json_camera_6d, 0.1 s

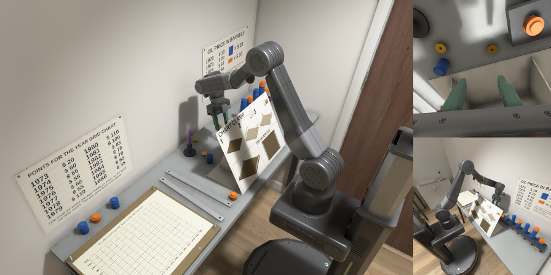R 74 -58 1485, 19 88 43, 75 -41 52, 50. Base. Camera 1011, 1 -78 -62
{"arm": {"position": [0.074, -0.058, 1.485], "rotation": [-0.634, -0.230, 0.738, 0.750, -0.413, 0.516], "gripper": 0.050}, "base": [0.000, 0.000, 0.000]}

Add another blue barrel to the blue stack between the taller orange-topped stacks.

{"arm": {"position": [0.048, -0.019, 1.462], "rotation": [-0.613, -0.201, 0.764, 0.764, -0.398, 0.508], "gripper": 0.050}, "base": [0.000, 0.000, 0.000]}
